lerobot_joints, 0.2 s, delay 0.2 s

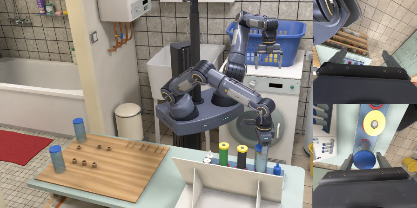R joints -15 58 2 59 -23 71 -34, 603 -64 149, 0 0 -100, -86 50 0, 70. L joints -32 -31 -16 116 -24 89 -19, 248 281 353, 17 -11 -98, 56 83 0, 110. Torso joints 588. Base. Camera 1595 -1024 1125, -80 37 -47, 46 89 -8
{"right_j1.pos": -15.5, "right_j2.pos": 57.7, "right_j3.pos": 2.4, "right_j4.pos": 58.9, "right_j5.pos": -22.6, "right_j6.pos": 70.9, "right_j7.pos": -34.1, "right_grip.pos": 64, "left_j1.pos": -31.8, "left_j2.pos": -31.0, "left_j3.pos": -15.8, "left_j4.pos": 116.1, "left_j5.pos": -23.7, "left_j6.pos": 88.6, "left_j7.pos": -18.7, "left_grip.pos": 100, "t1.pos": 587.9, "forward.pos": 0.0, "left.pos": 0.0, "turn_left.pos": 0.0}

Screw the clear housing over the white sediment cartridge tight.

{"right_j1.pos": -11.0, "right_j2.pos": 58.2, "right_j3.pos": 11.8, "right_j4.pos": 58.9, "right_j5.pos": -30.8, "right_j6.pos": 72.7, "right_j7.pos": -80.2, "right_grip.pos": 64, "left_j1.pos": -31.8, "left_j2.pos": -30.9, "left_j3.pos": -15.7, "left_j4.pos": 116.1, "left_j5.pos": -23.7, "left_j6.pos": 88.6, "left_j7.pos": -18.7, "left_grip.pos": 100, "t1.pos": 587.9, "forward.pos": 0.0, "left.pos": 0.1, "turn_left.pos": 0.0}
